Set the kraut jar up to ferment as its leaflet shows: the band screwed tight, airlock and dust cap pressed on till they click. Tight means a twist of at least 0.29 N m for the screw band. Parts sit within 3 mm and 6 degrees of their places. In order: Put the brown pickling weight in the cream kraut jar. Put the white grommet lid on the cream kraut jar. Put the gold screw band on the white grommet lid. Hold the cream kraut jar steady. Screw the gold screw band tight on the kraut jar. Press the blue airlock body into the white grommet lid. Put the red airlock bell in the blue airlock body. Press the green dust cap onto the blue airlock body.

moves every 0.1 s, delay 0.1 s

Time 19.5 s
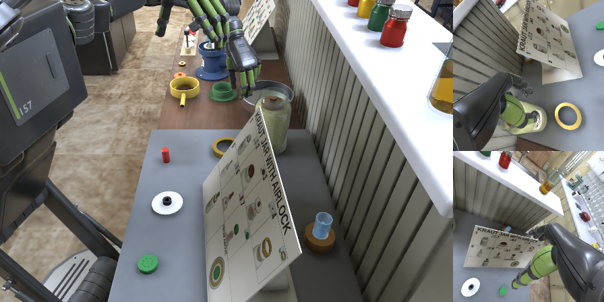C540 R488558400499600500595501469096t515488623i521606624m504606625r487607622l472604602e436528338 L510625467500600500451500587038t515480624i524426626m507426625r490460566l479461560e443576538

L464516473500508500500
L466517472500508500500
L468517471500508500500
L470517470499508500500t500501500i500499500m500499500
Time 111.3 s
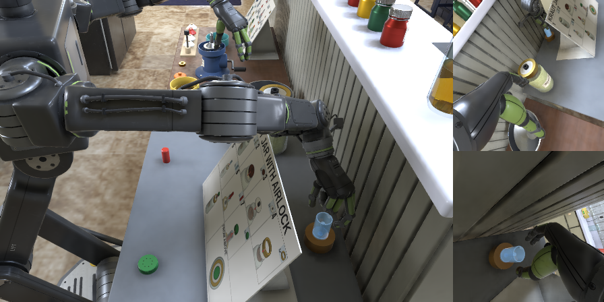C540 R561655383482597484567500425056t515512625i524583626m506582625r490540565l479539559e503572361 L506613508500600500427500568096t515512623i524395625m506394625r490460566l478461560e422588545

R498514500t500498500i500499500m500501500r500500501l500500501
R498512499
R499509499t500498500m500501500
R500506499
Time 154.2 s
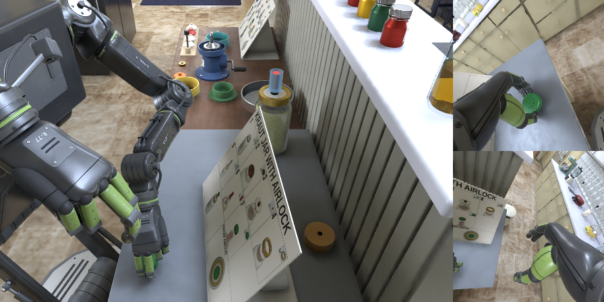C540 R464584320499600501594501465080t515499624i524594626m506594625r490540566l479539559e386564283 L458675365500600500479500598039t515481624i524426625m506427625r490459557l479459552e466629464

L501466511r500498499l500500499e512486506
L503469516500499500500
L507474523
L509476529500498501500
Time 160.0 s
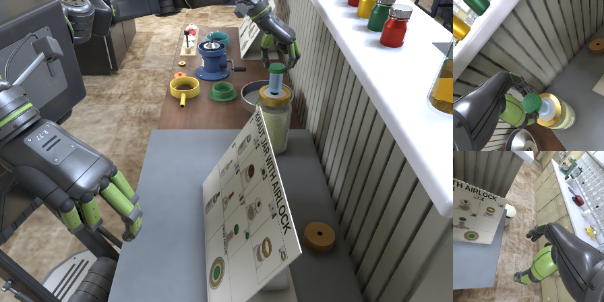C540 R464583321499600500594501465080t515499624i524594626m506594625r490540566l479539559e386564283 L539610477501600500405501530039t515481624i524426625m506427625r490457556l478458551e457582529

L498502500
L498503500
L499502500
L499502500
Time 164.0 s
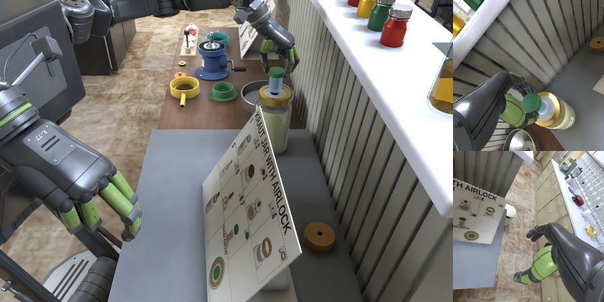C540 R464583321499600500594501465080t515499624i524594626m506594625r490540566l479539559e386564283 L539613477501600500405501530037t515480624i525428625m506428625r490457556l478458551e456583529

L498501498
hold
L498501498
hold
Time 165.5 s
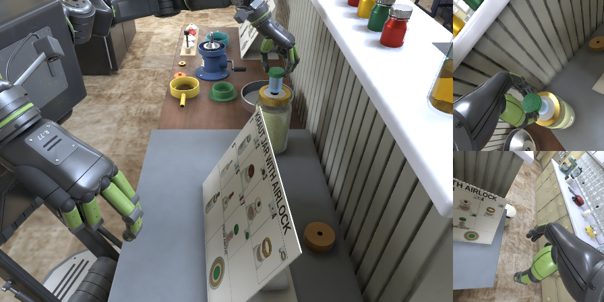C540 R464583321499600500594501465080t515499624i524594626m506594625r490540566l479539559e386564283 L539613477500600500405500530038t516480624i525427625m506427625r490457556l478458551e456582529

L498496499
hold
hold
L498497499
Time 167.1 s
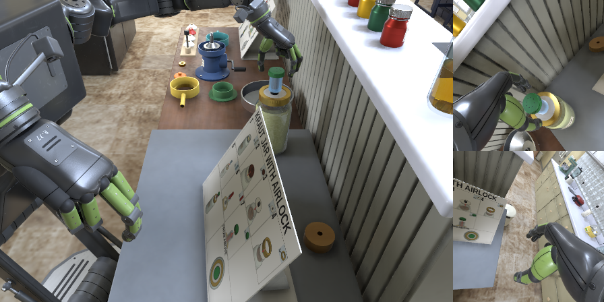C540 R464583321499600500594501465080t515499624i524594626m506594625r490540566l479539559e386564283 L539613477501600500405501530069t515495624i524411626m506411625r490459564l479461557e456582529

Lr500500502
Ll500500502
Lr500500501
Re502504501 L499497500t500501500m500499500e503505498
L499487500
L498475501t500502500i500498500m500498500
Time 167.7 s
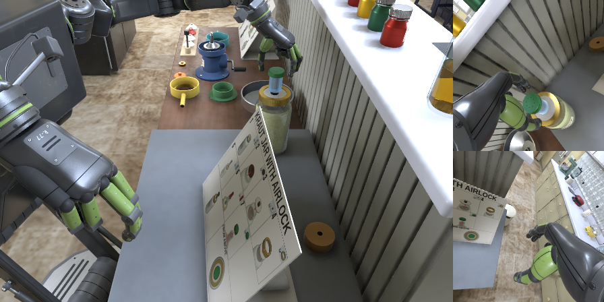C540 R464583321500600500594501465080t515499624i524594626m506594625r490540566l479539559e386564283 L539613477501600500405501530069t515495624i524411626m506412625r490460566l478461560e456583529

L498467501t500501500
L493470501t500502500i500498500m500498500
L477477505
L461483511t500502500i500498500m500498500
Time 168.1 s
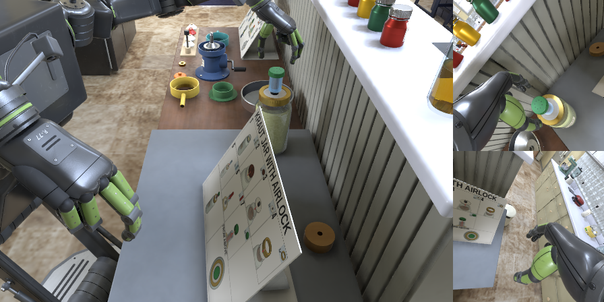C540 R464583321499600500594501465080t515499624i524594626m506594625r490540566l479539559e386564283 L538602477501600500405501530072t515497624i524409626m506410625r490460566l478461560e458582528

L454489514
L456492514t500502500i500498500m500498500
L462496512
L469498509t500502500i500498500m500498500
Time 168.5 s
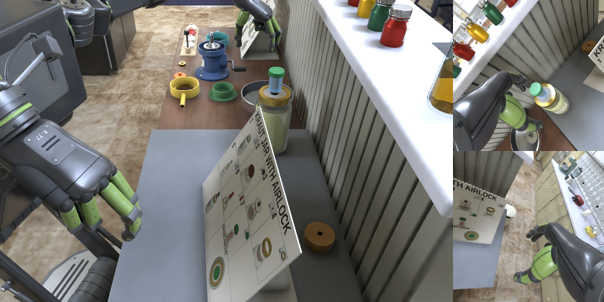C540 R464583321499600500594501465080t515499624i524594626m506594625r490540566l479539559e386564283 L521596483501600500405501530076t515499624i524407626m506408625r490460566l478461560e444576537

L477499506
L484498504
L491499502
hold
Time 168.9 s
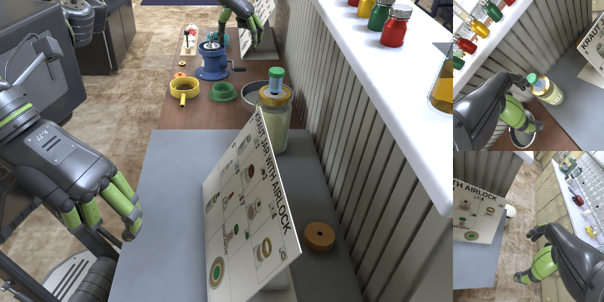C540 R464583321499600500594501465080t515499624i524594626m506594625r490540566l479539559e386565283 L511596486501600500405501530080t515501624i524406626m507406625r490460566l478461560e433572541

L499499500
hold
hold
hold
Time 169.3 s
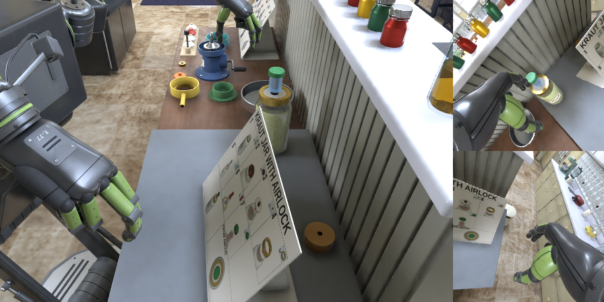C540 R464584321499600500594501465080t515499624i524594626m506594625r490540566l479539559e387565283 L510596486501600500405501530080t515501624i524406626m507406625r490460566l478461560e432571542

hold
hold
hold
hold
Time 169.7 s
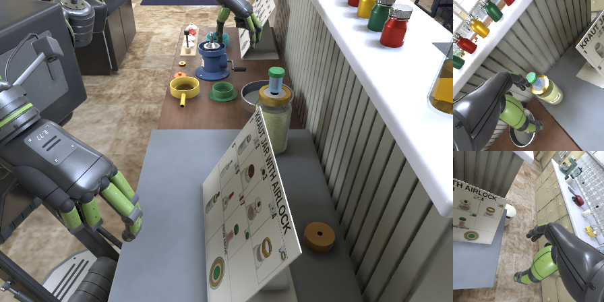C540 R464583321499600500594501465080t515499624i524594626m506594625r490540566l479539559e386565283 L510596486501600500405501530080t515501624i524406626m507406625r490460566l478461560e432571542

hold
hold
hold
hold
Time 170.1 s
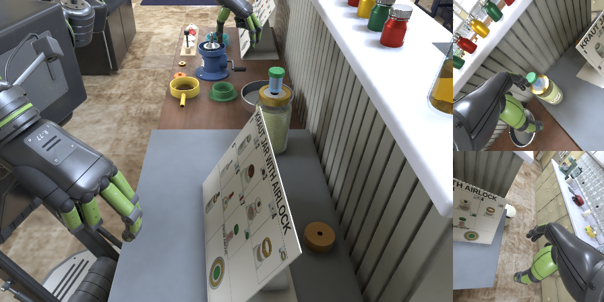C540 R464583321499600500594501465080t515499624i524594626m506594625r490540566l479539559e386565283 L510596486501600500405501530080t515501624i524406626m507406625r490460566l478461560e432571542

done
